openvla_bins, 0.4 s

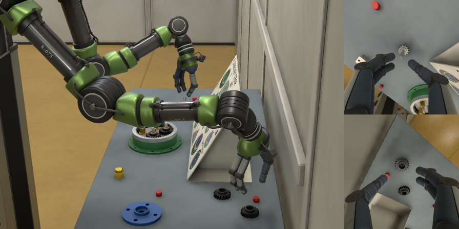R 209 177 1482, 2 92 40, -81 25 -53, 58, tips 0 -38 146, 12 37 147, -12 37 147. L 50 -90 2117, -5 87 49, 58 42 -70, 26, tips 0 22 146, 12 -21 147, -12 -21 147. Base. Camera 852, -2 -92 -39

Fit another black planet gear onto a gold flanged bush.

128 146 137 128 131 130 119 128 128 128 128 128 128 128 128 128 128 128 128 128 128 128 53 128 128 128 128 128 128 128 128 128 128 128 128
